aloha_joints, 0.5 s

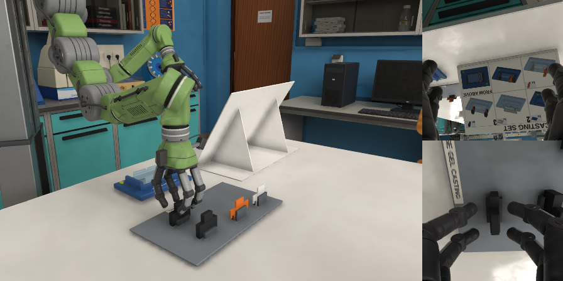R joints 61 22 12 73 129 136 125, 318 -629 955, 1 0 -100, 54 -84 1, 35, tips 18 -25 147, 18 26 146, -18 26 146, -18 -26 146. L joints -10 -14 55 91 152 141 -11, 484 17 1129, 24 -48 -85, 93 35 7, 126, tips 18 74 147, 18 -74 147, -18 -74 147, -18 74 147. Torso joints 842. Base. Camera 179 -1302 1297, 30 91 -28, 95 -31 0
[-0.169, -0.247, 0.968, 1.588, 2.659, 2.464, -0.194, 1.00, 0.018, 0.074, 0.147, 0.018, -0.074, 0.147, -0.018, -0.074, 0.147, -0.018, 0.074, 0.147, 1.070, 0.387, 0.202, 1.279, 2.259, 2.367, 2.190, 0.28, 0.018, -0.025, 0.147, 0.018, 0.026, 0.146, -0.018, 0.026, 0.146, -0.018, -0.026, 0.146, 0.842, 0.000, 0.000, 0.000]

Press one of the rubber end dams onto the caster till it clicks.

[-0.170, -0.247, 0.968, 1.588, 2.659, 2.464, -0.194, 1.00, 0.018, 0.074, 0.147, 0.018, -0.074, 0.147, -0.018, -0.074, 0.147, -0.018, 0.074, 0.147, 1.068, 0.401, 0.193, 1.265, 2.270, 2.351, 2.203, 0.19, 0.018, -0.018, 0.147, 0.018, 0.020, 0.146, -0.018, 0.020, 0.146, -0.018, -0.020, 0.146, 0.842, 0.000, 0.000, 0.000]
